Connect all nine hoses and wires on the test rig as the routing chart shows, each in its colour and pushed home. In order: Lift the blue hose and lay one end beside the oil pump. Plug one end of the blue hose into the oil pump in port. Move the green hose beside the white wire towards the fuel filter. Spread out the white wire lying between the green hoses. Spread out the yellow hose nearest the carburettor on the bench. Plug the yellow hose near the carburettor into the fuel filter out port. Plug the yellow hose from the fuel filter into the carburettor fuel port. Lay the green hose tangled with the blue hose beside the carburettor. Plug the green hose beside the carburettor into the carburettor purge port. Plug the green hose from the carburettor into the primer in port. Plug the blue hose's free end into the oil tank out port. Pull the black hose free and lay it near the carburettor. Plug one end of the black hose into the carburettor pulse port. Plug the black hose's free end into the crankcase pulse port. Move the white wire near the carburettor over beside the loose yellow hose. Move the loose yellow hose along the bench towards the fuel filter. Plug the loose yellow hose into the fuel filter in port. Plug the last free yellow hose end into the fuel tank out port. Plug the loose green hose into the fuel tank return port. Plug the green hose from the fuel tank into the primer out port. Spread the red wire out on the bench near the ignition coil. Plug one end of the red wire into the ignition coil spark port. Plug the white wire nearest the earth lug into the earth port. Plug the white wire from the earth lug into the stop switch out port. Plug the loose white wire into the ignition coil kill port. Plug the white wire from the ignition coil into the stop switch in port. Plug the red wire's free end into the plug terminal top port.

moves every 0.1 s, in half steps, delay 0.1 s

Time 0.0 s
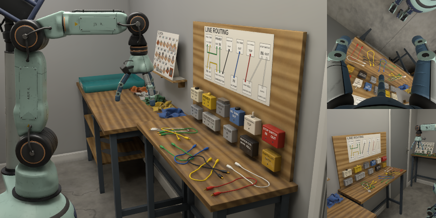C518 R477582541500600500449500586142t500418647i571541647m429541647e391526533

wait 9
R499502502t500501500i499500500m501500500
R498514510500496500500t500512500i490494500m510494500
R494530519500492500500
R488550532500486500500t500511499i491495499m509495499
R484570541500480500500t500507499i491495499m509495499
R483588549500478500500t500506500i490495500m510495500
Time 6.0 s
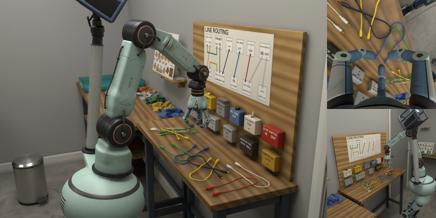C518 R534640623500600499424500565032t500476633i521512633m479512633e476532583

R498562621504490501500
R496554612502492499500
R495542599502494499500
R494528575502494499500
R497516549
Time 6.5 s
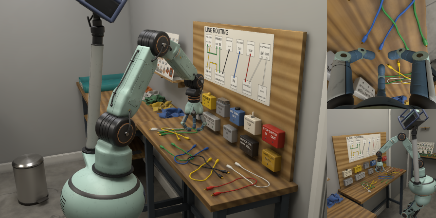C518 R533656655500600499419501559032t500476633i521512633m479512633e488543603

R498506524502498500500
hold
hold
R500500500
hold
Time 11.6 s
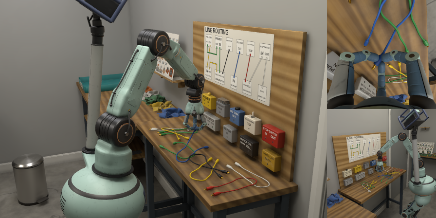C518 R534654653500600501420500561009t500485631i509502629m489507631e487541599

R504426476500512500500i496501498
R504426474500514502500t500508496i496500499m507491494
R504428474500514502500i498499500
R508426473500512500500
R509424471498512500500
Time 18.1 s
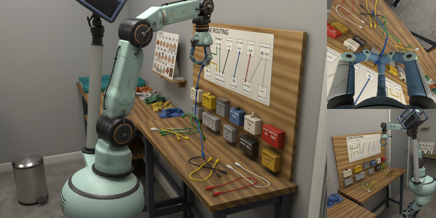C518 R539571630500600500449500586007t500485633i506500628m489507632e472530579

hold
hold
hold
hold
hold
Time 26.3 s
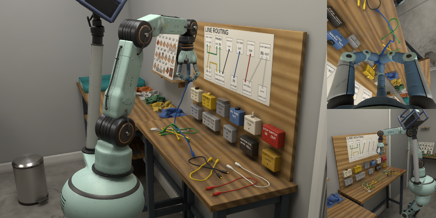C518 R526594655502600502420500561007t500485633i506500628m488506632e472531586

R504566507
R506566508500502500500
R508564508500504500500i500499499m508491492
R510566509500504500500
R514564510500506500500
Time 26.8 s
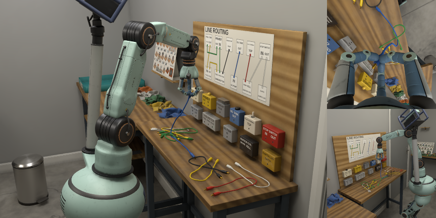C518 R527612656500600500418500558007t500485633i506500628m488506632e475533590

R517562508500506500500
R520560509502508499500
R522560511502510499500
R524560512500510500500
R526560512500510500500
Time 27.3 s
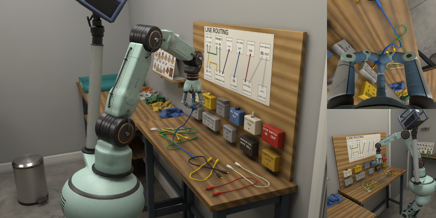C518 R532631659500600500423500564007t500485633i507499628m488506632e481537596

R528562513500512498500
R527560515500512498500
R529558515500512500500
R532558514500514500500
R532560512500514498500
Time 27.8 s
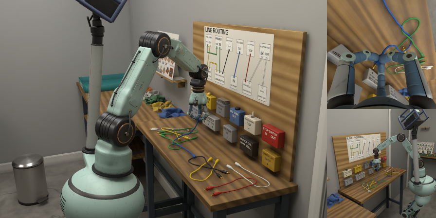C518 R539646663500600500429500571007t500485633i507499628m488506632e490545605

R531560509500514498500
R531562507500514498500
R532562506502516499500t500508494i499501500
R532562504502518500500
R530558503500518500500
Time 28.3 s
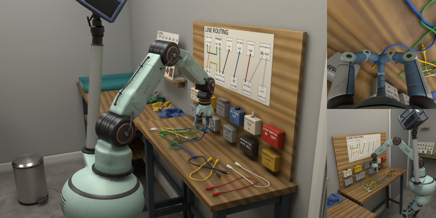C518 R548665666500600500441500581007t500485633i507499627m488506632e499555612

R526556504500518500500
R519550505500514498500
R512540503500508498500
R504528499
R500514498i502500503
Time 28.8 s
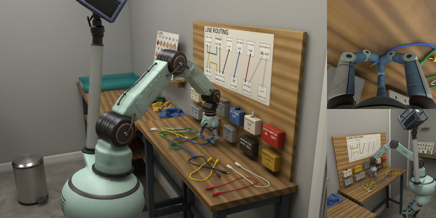C518 R555679667500600500452500588006t500485633i505500625m488506632e506564617

R498504500
Ri504501505
hold
hold
Ri504501506m508492492
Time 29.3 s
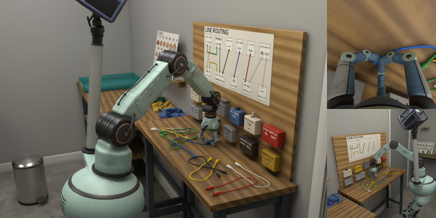C518 R555680666500600500453500588005t500485633i504499624m488506632e506565617

Rt500504498i502501503m504496497
Rt500499500i501500500m499500500
Rt500497500i502501500m498501500
Rt500495500i504502501m496502500
Rt500490500i513509504m491506500
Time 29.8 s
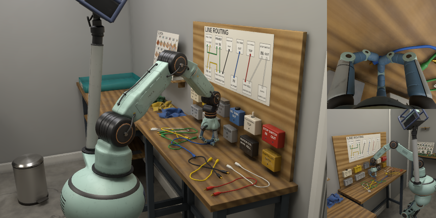C518 R555681666500600500453500588007t500484633i504499624m488506632e506565617

Rt500493500i514510506
Ri511509506
Ri507506504
Ri503503503
Ri502502502
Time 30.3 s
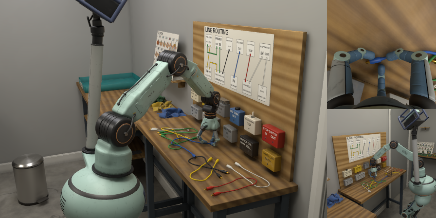C518 R554681666500600500453500588030t500475633i519510630m479512632e506565617

R500492500i502502502
R500480500
R500466500
R498456500
R498450501
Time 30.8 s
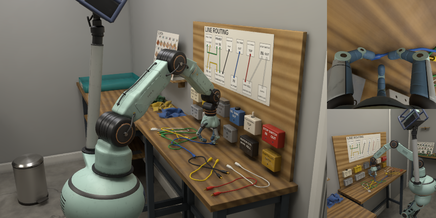C518 R555676666500600500452500588033t500475633i521512633m479512632e505563616

R498448501
R500454500
R502466500
R502480500
hold
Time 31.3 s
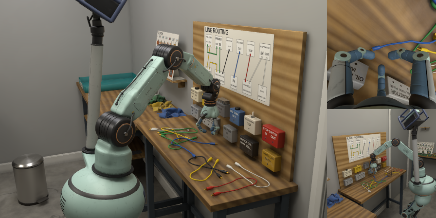C518 R554665666500600500452500588033t500475633i521512633m479512632e502558613

hold
R500500500
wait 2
R498500500500500498500t500502500i499499500m501500500
R488496499498494491500t500502499i498499499m502499499
R476490498495486485500t500504498i495497497m505497497
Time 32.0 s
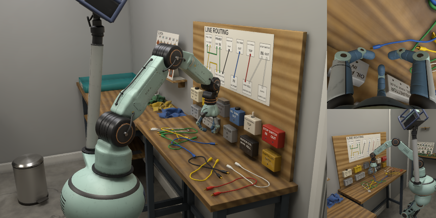C518 R554663666501600500453500588033t500476633i521512633m479512632e501557612

R466484498492476473500t500501499i498499499m501499499
R459482500488466462500t500503499i495497498m504498498
R459484507481456458500t500501501i500500502m500500502
R468488515475450457500t500501500i498499500m502499500
R480496524471446460500t500499501i502501502m498501502
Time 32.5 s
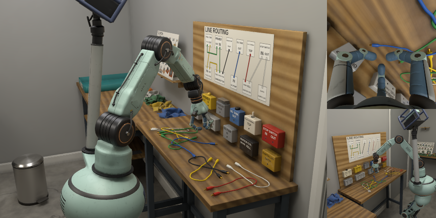C518 R546659666529596495434524571023t500479632i516509631m483510631e489548612

R489506528468446463500t500500501m500500501
R490518524466452469500i501501501
R489526520467460476500
R488526514476472482500
R490520508484482488500
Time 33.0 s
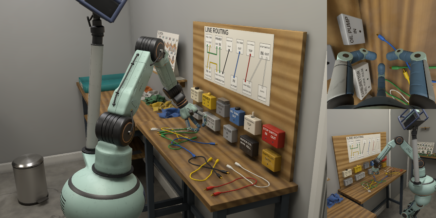C518 R543661672558581490424558529025t500479633i518510633m482510632e483551621

R493512502491490494500
hold
hold
hold
hold
R512506495500502502500
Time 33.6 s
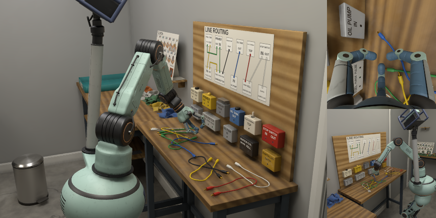C518 R541664674565575489426566513025t500479633i518510633m482510632e482554624

R526514488500504502500
R540522481500506500500
R549526475500508500500
R554528472500508500500
R554530474500508500500
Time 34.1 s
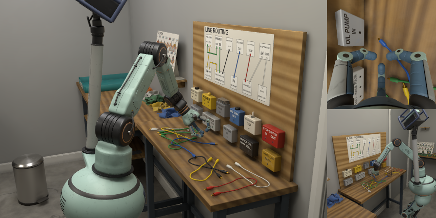C518 R549669669564576486426565516025t500479633i518510633m482510632e487557625

R542532479500506500500
R528534486500504500500
R512530493
R502522499
R500512500
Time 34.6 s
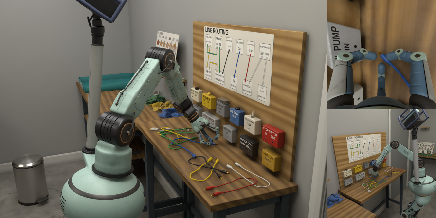C518 R559677665563576483427565519025t500479633i518510633m482510632e493563626

hold
R500500500
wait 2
R500504500500500498500
R500508502
hold
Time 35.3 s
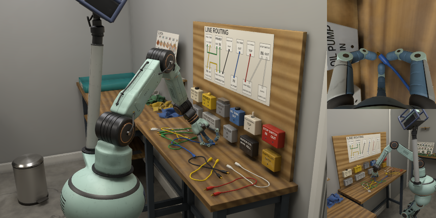C518 R559679665563576483427565520024t500479633i518510632m483510632e494564627

R502506500500498500500m499502501
R502506500t500505500i496499501m504499501
hold
Rt500505499i495499500m505499500
Rt500505500i495499500m505499500
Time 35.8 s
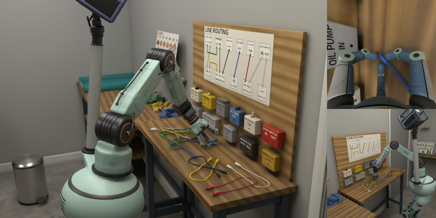C518 R559679665563576484427565519021t500482633i517508633m484508633e494564627

Rt500504500i495499500m505499500
Rt500504500i495500500
Rt500500499i496500498m503500498
Rt500502497i493498495m507498495
Rt500505495i489496491m511496491
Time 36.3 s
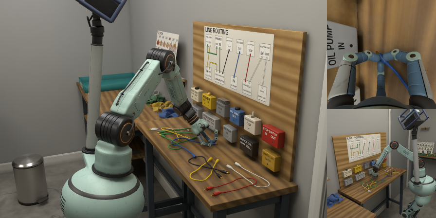C518 R559679665563576484427565519010t500488632i513505633m488505633e494564627

Ri488496491m512496491
R500502498499500496500
R500500500497500489500t500501500
R500498502496500483500m513497492
R498496501495500478500
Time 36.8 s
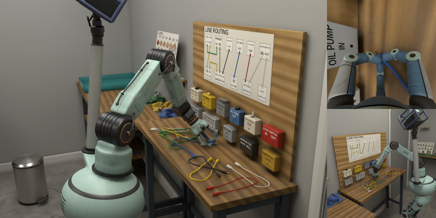C518 R559679665566573483429568518007t500492628i513503632m488503632e494565628

R498494501493500476500i487497492
R498494500493500476500
R498494500496500483500
R500490500i487498491m513498491
R500484498500500500500
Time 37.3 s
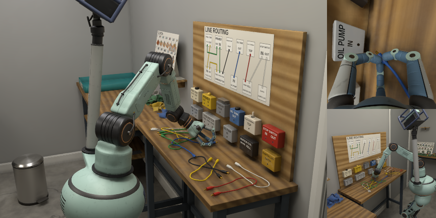C518 R559678665578559480443581515007t500492628i513503632m488503632e491569633

R500478498501500504500t500500501
R500476500502500507500
R500478500502500509500m514498491
R500482500500500508500
R502488500i486498491
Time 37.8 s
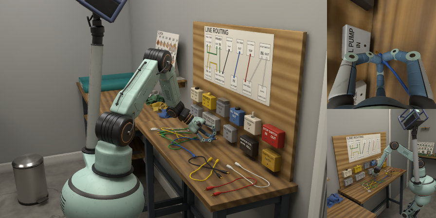C518 R559672665577561481441579516007t500492629i513503632m488503632e490564629

R502494500
R500498500
hold
Ri486498490m514499490
Rt500499501
R500492500500498500500
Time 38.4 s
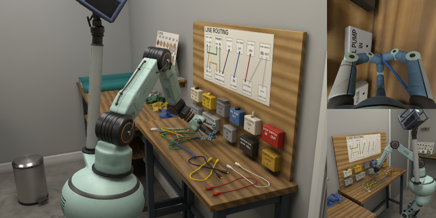C518 R559670665575563480439578516007t500492629i513503632m488503632e490562628

R500480498500494500500
R501468494500484500500
R500458492502474500500
R501462488502464500500t500500501
R501478486500456500500m515499491
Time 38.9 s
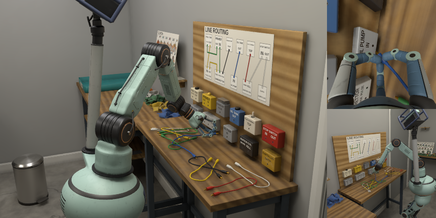C518 R559664664577563490438578509007t500491629i513503632m488503632e489556622

R500502482500454500500
R495520478500452502500i485499490
R486534480500458502500
R483540484500468500500m515499490
R494536492500480500500i486499490
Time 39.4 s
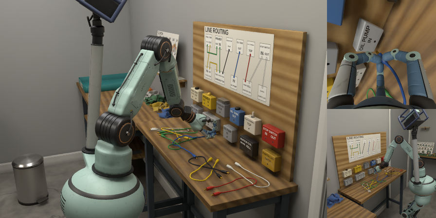C518 R558664660575563519439577485007t500491630i513504632m488503632e490549612

R512518503
R515506506
R510500502500498500500m515500490
Rt500502498i488496493m512497492
R500500500i488495492
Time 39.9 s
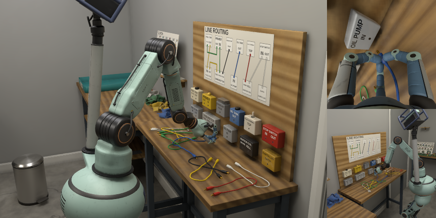C518 R559670660572563528441577477008t500491630i513505632m487503632e494551612

hold
Rm511500494
Ri489493491m511502494
Rm511502495
hold
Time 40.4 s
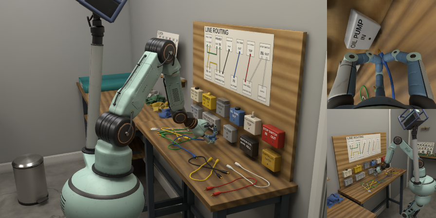C518 R559670660572563528441577477006t500492628i512506632m489500630e494551612

R506500501500496502500m511503495
R516500504499490504500i489492491
R523502506499486504500
R527502507499484504500i489492490
R527500508499484504500
